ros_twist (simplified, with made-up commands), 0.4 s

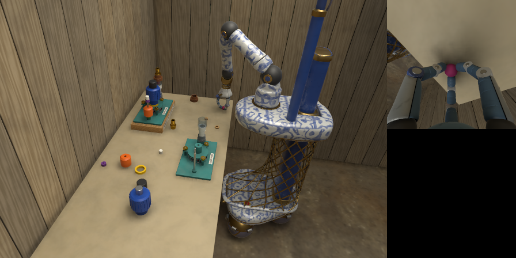R 297 -254 23, 0 0 -100, 47 -88 0, 23, tips 0 -20 146, 16 9 146, -17 9 146. Base. Camera 293 1491 1042, 10 -81 -57, -99 -14 3

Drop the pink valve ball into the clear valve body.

twist: {linear: {x: 0.002, y: 0.005, z: 0.069}, angular: {x: 0.00, y: 0.00, z: 0.00}}
gripper: {position: 0.008}
thumb: {thumb_x: 0.000, thumb_y: 0.000, thumb_z: 0.000}
index: {index_x: 0.000, index_y: 0.000, index_z: 0.000}
middle: {middle_x: 0.000, middle_y: 0.000, middle_z: 0.000}
cmd_vel: {linear: {x: 0.000, y: 0.000}, angular: {z: 0.000}}
